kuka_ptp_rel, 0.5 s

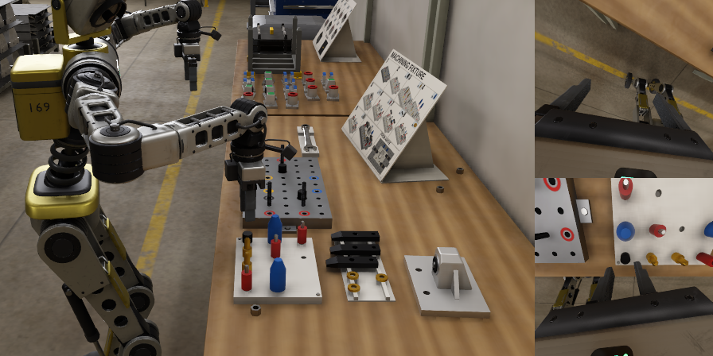R joints 70 85 -70 118 89 -91 33, 347 -377 93, 0 0 -100, 0 -100 0, 36. L joints 88 80 -69 126 101 -106 48, 322 321 182, 0 0 -100, 0 -100 0, 110. Torso joints 431. Base. Camera 100 -1516 690, 22 88 -41, 97 -24 2

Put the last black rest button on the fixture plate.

R: PTP_REL {A1 -2.75, A2 0.37, A3 -1.79, A4 -0.30, A5 -2.21, A6 4.01, A7 -0.52}
L: PTP_REL {A1 0.04, A2 0.01, A3 0.03, A4 0.09, A5 0.04, A6 -0.02, A7 0.09}
